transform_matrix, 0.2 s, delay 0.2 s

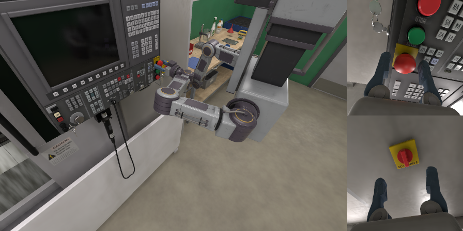R 513 -348 1199, 97 -23 0, 23 97 2, 72. L 499 -58 1411, 97 -23 0, 23 97 0, 50. Base. Camera 96 653 1852, 27 -64 -71, -89 -45 6
right matrix: 0.010 0.227 0.974 0.513 0.021 0.974 -0.227 -0.348 -1.000 0.023 0.005 1.199; gripper: 0.072
left matrix: 0.001 0.225 0.974 0.499 0.001 0.974 -0.225 -0.058 -1.000 0.001 0.001 1.411; gripper: 0.050
base: 0.000 0.000 0.000

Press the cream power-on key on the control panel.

right matrix: 0.010 0.227 0.974 0.513 0.022 0.974 -0.227 -0.348 -1.000 0.024 0.005 1.199
left matrix: 0.000 0.225 0.974 0.488 0.001 0.974 -0.225 -0.054 -1.000 0.001 0.000 1.411; gripper: 0.052
